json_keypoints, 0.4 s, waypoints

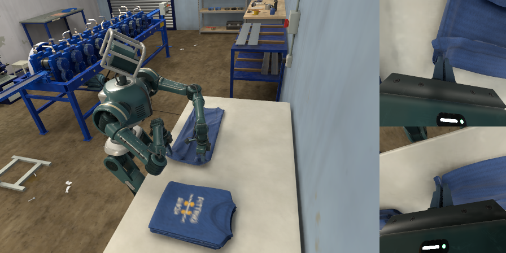R 255 -41 844, 24 1 -97, 1 100 1, 4. L 468 -62 848, 1 -1 -100, 0 100 -1, 3. Base. Camera 736 -1060 1817, -26 77 -58, 96 27 -7
{"right": {"points": [227.0, -41.2, 960.1, 255.4, -52.4, 843.5, 255.5, -28.7, 843.6]}, "left": {"points": [466.4, -60.1, 967.5, 467.6, -50.2, 847.4, 467.6, -72.9, 847.7]}, "base": [0.0, 0.0, 0.000]}

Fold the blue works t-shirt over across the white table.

{"right": {"points": [231.6, -13.4, 992.3, 259.7, -24.2, 875.7, 259.8, -4.2, 875.5]}, "left": {"points": [464.0, -30.7, 1002.1, 464.5, -22.1, 882.0, 464.5, -42.1, 882.3]}, "base": [0.0, 0.2, 0.000]}
